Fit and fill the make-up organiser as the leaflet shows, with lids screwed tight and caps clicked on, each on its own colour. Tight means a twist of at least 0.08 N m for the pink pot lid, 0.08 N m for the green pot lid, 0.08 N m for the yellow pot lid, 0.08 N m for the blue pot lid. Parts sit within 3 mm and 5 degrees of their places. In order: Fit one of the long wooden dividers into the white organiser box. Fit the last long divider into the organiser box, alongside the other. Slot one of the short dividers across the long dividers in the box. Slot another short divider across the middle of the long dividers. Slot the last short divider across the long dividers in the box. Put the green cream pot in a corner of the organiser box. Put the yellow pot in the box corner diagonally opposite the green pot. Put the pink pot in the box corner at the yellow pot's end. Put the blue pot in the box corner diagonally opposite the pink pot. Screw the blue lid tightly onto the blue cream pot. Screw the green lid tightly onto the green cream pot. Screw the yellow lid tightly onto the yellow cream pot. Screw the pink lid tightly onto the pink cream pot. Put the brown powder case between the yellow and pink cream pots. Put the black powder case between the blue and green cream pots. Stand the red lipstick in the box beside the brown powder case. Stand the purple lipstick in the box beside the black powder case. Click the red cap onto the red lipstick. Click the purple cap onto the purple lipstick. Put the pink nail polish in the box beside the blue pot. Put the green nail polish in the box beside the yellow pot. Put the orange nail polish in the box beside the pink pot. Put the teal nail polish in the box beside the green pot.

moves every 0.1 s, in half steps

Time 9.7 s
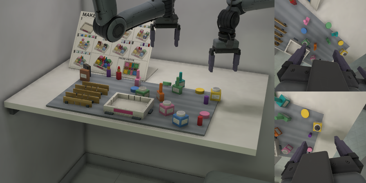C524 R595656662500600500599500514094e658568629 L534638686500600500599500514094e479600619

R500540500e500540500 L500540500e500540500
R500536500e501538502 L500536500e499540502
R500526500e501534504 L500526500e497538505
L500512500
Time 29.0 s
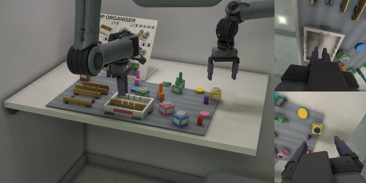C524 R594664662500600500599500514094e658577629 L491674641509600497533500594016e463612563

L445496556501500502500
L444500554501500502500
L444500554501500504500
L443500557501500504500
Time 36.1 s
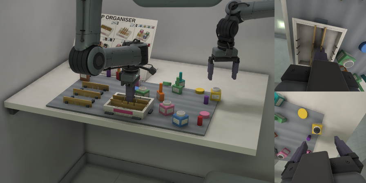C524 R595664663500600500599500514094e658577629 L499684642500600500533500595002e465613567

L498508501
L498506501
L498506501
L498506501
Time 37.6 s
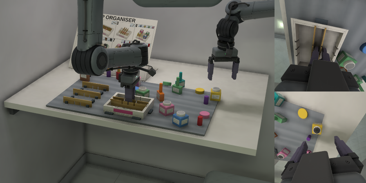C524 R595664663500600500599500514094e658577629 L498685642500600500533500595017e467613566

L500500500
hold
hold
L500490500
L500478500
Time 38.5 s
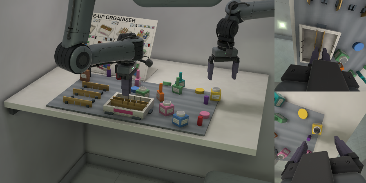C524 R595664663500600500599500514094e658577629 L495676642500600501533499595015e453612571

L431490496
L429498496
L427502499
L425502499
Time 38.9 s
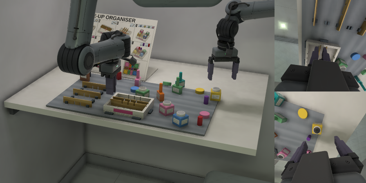C524 R595664662500600500599500514094e658577629 L477674642500600500533500595015e457610562

L425500497
L425500497
L425500499
L428504501
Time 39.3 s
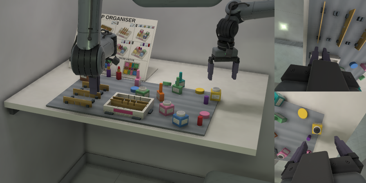C524 R595664662500600500599500514094e658577629 L461674641500600500533500595015e466610557

L440522501
L456542499
L479550499
L494546502
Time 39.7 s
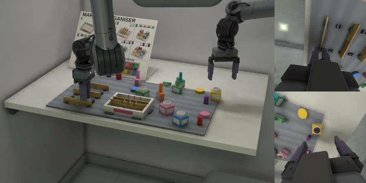C524 R595664663500600500599500514094e658577629 L453682641501600500533500595015e482610562

L501534502
L500522500
L500512500
hold
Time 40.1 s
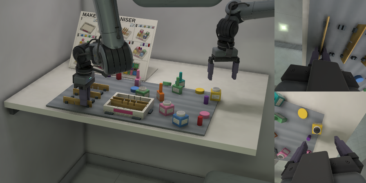C524 R595664662500600500599500514094e658577629 L453687641500600500533500594015e487610565

hold
L500500500500500500485
hold
hold
hold
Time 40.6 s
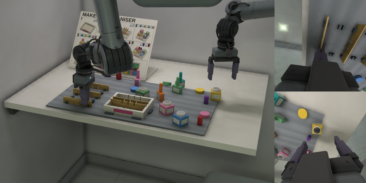C524 R595664663500600500599500514094e658577629 L453687641500600500533500594002e487610565

hold
hold
L502490499
L502478499
L498460501
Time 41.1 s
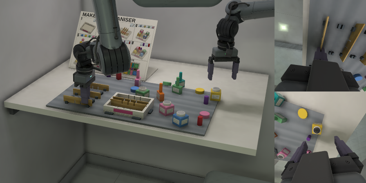C524 R595664662500600500599500514094e658577629 L453685641500600500533500595002e485610563

L500446500500502500500
L512440497500510500500
L523444492499518498500
L532464489499526498500
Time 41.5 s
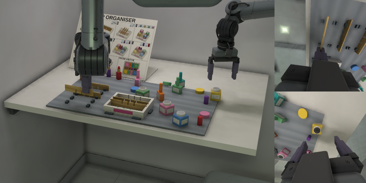C524 R594664663500600500599500514094e658577629 L455674641499600500538500593002e468609556

L537484490500532500500
L539496492500534500500
L537500490499534498500
L537502490499534498500
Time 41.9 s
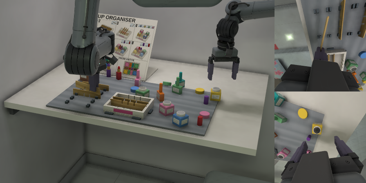C524 R595664662500600500599500514094e658577629 L463671638500600500561500579002e462607553

L537500492500534500500
L537500490500534500500
L535500491500534500500
L537500490500536500500
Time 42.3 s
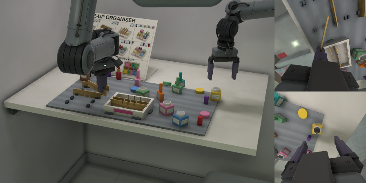C524 R595664662500600500599500514094e658577629 L471671636500600500580500561002e457606551

L535500491502536499500
L535500491501534498500
L537500490499534498500
L537500490500534500500
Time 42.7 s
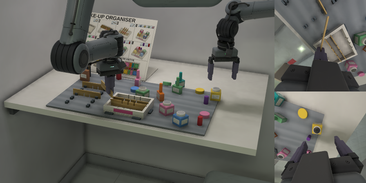C524 R595664662500600500599500514094e658577629 L479671634500600500593499537002e453605551

L535500491500534500500
L537500492500534500500
L537500492500534500500
L535500491500534500500
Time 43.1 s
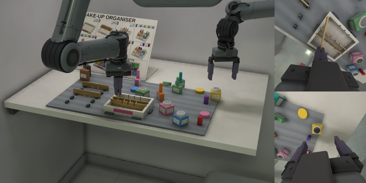C524 R595664662500600500599500514094e658577629 L486671632500600501599500515002e446605555

L536500488499534498500
L536500488499534498500
L539500490500534500500
L537502492500534500500
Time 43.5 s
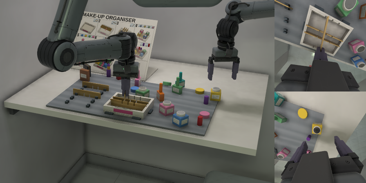C524 R595664662500600500599500514094e658577629 L494671630500600500599500489002e442606559

L533506493500532500500
L528520495499524498500
L516534498500514500500
L508530498
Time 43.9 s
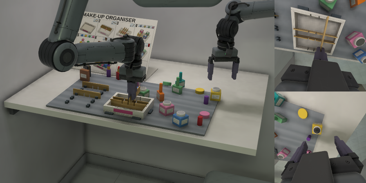C524 R595664662500600500599500514094e658577629 L501675629500600500595500468002e443607561

L500520500
L498510501
hold
hold
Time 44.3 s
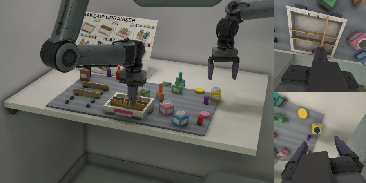C524 R595664662500600500599500514094e658577629 L501678629500600500595500468002e444607561

hold
hold
L500500500502500499500
L502502499505500497500
L502502499507500496500
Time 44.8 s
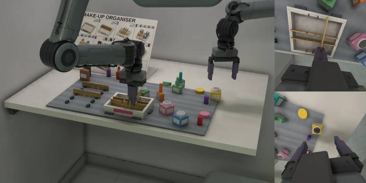C524 R595664663500600500599500514094e658577629 L501678629500600502595500467002e444607560

L502502499506500498500
L501502502506502498500
hold
L501500498504500499500
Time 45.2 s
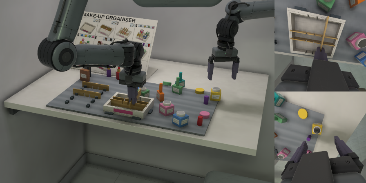C524 R595664663500600500599500514094e658577629 L501679629502600506594500467002e443606559

hold
L498500501
hold
hold
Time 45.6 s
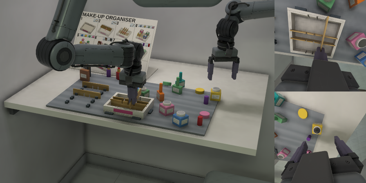C524 R595664663500600500599500514094e658577629 L502679629503600508594500467002e441606559

hold
hold
L498502501
hold
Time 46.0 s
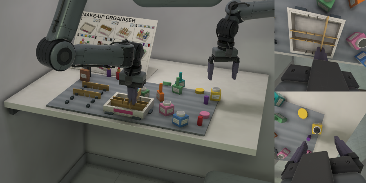C524 R595664663500600500599500514094e658577629 L501679629503600508594500467002e441606559

hold
L501500502
hold
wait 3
L498502501500498500500
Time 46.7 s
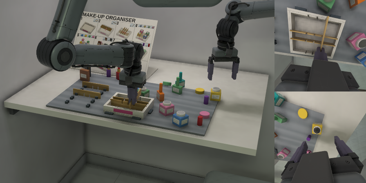C524 R595664662500600500599500514094e658577629 L501679629503600508594500467002e442606559

hold
L500502500
L500504500
L500506500
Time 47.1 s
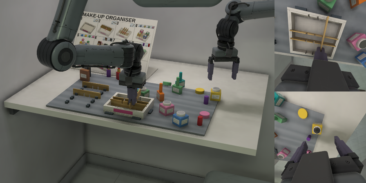C524 R595664662500600500599500514094e658577629 L501679629502600508595500468002e442606559

L498506501
L498506501
L498508501
L500498500
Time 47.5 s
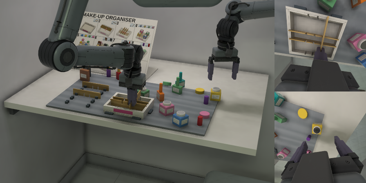C524 R595664662500600500599500514094e658577629 L501681629503600507595500468002e443606558

hold
hold
hold
hold
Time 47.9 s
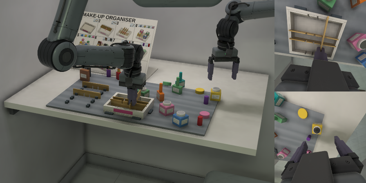C524 R595664662500600500599500514094e658577629 L501680629503600508595500468002e443606559

hold
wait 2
L500502500
L500504500
L500506500
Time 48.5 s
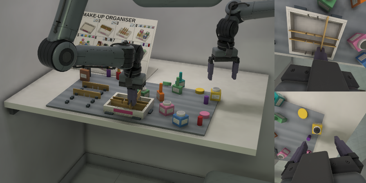C524 R595664663500600500599500514094e658577629 L501681629503600508595500468002e443606559

L500508500
L499510498
L499508498
L499510498
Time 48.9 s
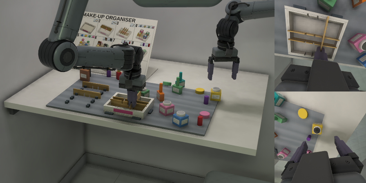C524 R595664663500600500599500514094e658577629 L501682629503600508595500468002e443606558

L499510498
L500500500500500500500
L500498500498500501500
hold
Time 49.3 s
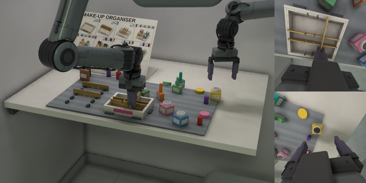C524 R595664662500600500599500514094e658577629 L501683629503600508595500468002e444606558

L501500502
hold
hold
hold
